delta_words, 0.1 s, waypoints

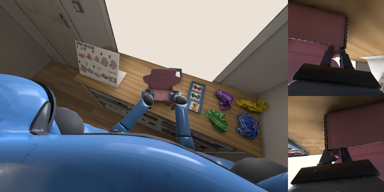R 243 781 438, 4 74 67, -100 0 5, 28. L 34 768 446, 4 72 70, -100 1 6, 28. Camera 824, 0 88 47, 100 0 0

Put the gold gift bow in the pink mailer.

R left 1 up 20 near 11 tipaway 1 L left 3 up 24 near 17 tipaway 0 open 4
